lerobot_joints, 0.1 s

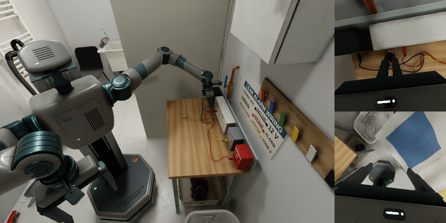R joints 115 30 -89 108 -65 95 -100, 512 -101 349, 0 0 -100, 0 -100 0, 128. L joints 77 111 -97 97 84 -61 39, 284 808 53, 13 16 -98, 77 -63 0, 12. Torso joints 622. Base. Camera 816 -8 848, -60 44 -66, 65 76 -8
{"right_j1.pos": 115.3, "right_j2.pos": 30.1, "right_j3.pos": -89.4, "right_j4.pos": 108.3, "right_j5.pos": -65.0, "right_j6.pos": 95.4, "right_j7.pos": -100.4, "right_grip.pos": 100, "left_j1.pos": 77.3, "left_j2.pos": 111.0, "left_j3.pos": -97.4, "left_j4.pos": 97.0, "left_j5.pos": 84.0, "left_j6.pos": -60.6, "left_j7.pos": 39.3, "left_grip.pos": 9, "t1.pos": 621.8, "forward.pos": 0.0, "left.pos": 0.0, "turn_left.pos": 0.0}

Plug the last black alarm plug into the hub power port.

{"right_j1.pos": 115.2, "right_j2.pos": 30.0, "right_j3.pos": -89.4, "right_j4.pos": 108.3, "right_j5.pos": -65.1, "right_j6.pos": 95.4, "right_j7.pos": -100.4, "right_grip.pos": 100, "left_j1.pos": 77.4, "left_j2.pos": 110.9, "left_j3.pos": -97.3, "left_j4.pos": 96.5, "left_j5.pos": 84.3, "left_j6.pos": -60.6, "left_j7.pos": 38.9, "left_grip.pos": 0, "t1.pos": 621.8, "forward.pos": 0.0, "left.pos": 0.0, "turn_left.pos": 0.0}
